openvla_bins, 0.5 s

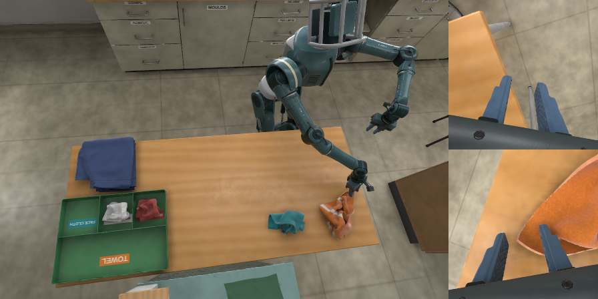R 720 237 1375, 21 69 69, -80 53 -29, 40. L 823 -107 1378, -8 39 92, 92 39 -8, 30. Base. Camera 1323, 8 -38 -92

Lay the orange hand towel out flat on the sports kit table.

128 130 130 128 128 128 93 128 128 128 128 128 128 70 128 128 128
